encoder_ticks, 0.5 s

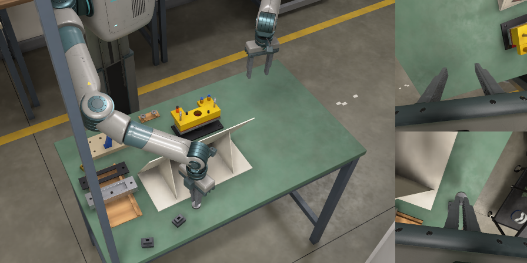R joints 74 21 -90 56 -100 77 -57, 755 -197 109, 1 0 -100, 100 5 1, 9. L joints 92 65 -112 119 81 -72 -149, 489 374 188, 0 0 -100, -41 -91 1, 68. Torso joints 897. Base. Camera 1385 -773 1506, -47 43 -77, 66 76 2
2892,2291,1026,2690,915,2920,1404,9,3095,2792,773,3403,2967,1231,352,68,897,0,0,2048

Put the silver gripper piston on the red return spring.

2897,2294,1027,2700,917,2928,1410,0,3095,2792,773,3403,2967,1231,352,68,897,0,0,2048
